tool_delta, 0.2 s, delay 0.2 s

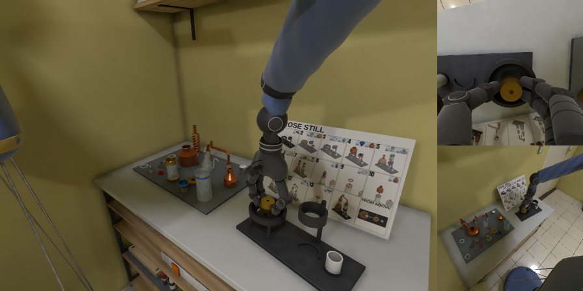R 125 432 568, 0 100 3, -56 -3 83, 38, tips 0 -31 176, 15 29 177, -15 30 178. Base. Camera 535, -2 38 92, 100 5 0

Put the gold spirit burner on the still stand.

R501500506499501500486t500514496i500491498m500489497 B500500500
